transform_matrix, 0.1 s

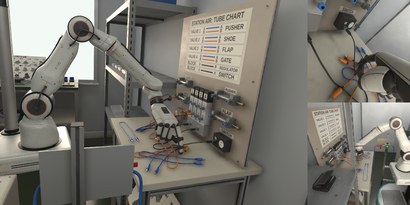R 584 -194 875, -9 -2 -100, 15 -99 1, 0, tips 46 111 134, 41 156 172, 8 57 91, -14 53 84, -31 53 77. Base. Camera 73 -988 1311, 46 85 -24, 88 -46 8
matrix: 0.984 0.151 -0.090 0.584 0.149 -0.989 -0.022 -0.194 -0.093 0.009 -0.996 0.875; gripper: 0.000; thumb: 0.046 0.111 0.134; index: 0.041 0.156 0.172; middle: 0.008 0.057 0.091; ring: -0.014 0.053 0.084; little: -0.031 0.053 0.077
base: 0.000 0.000 0.000

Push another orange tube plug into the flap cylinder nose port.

matrix: 0.985 0.148 -0.093 0.581 0.147 -0.989 -0.017 -0.214 -0.095 0.003 -0.995 0.874; index: 0.040 0.156 0.173; ring: -0.014 0.053 0.083; little: -0.031 0.053 0.078
